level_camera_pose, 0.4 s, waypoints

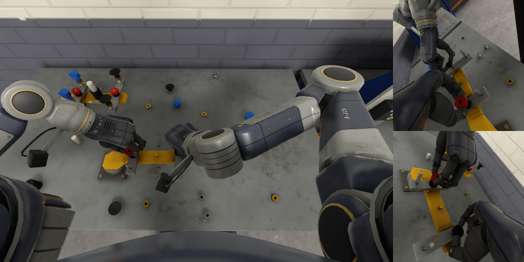R -49 467 196, -2 100 4, -64 -4 77, 10, tips 18 29 106, 18 63 108, 6 45 63, -10 43 56, -22 41 50. L -192 448 192, 0 100 1, -100 0 1, 22, tips 15 -27 124, 24 -63 126, 6 -65 125, -10 -43 56, -22 -42 51. Base. Head 0 60. Camera 595, 0 87 50, 100 0 0
R488617299498600504436496577010t500500500i500500500m500500500r500500500l500500500 L452612298500600501400500501022t500500500i500500500m500500500r500500500l500500500 B500500500 E500500

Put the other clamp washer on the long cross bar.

R488617299498600504436496576000t499502498i501495498 L452612298500600501400500501008t501491498i499506498m500504499
